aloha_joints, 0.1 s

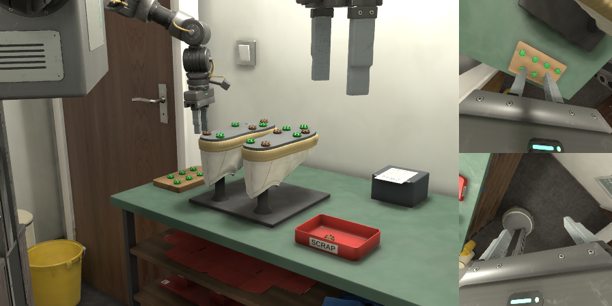R joints -26 141 16 119 -50 29 150, 437 -408 440, 0 0 -100, 0 -100 0, 110. L joints 91 82 -117 102 -62 -5 75, 358 573 170, 3 -2 -100, -55 -83 0, 34. Torso joints 909. Camera 245 -949 508, 13 96 -26, 99 -13 -2
[1.581, 1.437, -2.049, 1.788, -1.080, -0.088, 1.309, 0.31, -0.450, 2.465, 0.285, 2.074, -0.864, 0.513, 2.610, 1.00, 0.909]

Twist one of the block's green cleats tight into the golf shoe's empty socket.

[1.469, 1.430, -2.096, 1.653, -0.929, -0.059, 1.145, 0.31, -0.451, 2.466, 0.285, 2.072, -0.864, 0.514, 2.609, 1.00, 0.909]
